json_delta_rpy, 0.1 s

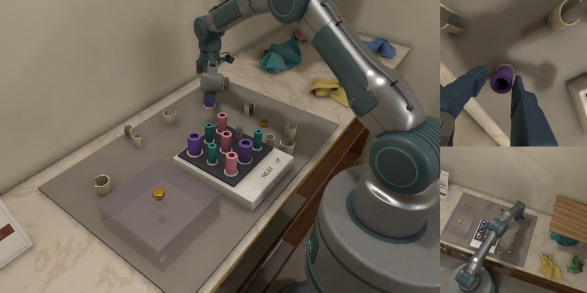R 591 -391 63, 0 0 -100, -42 91 0, 49. Camera 239 601 727, 23 -73 -65, -95 -31 1

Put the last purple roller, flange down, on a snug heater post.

{}
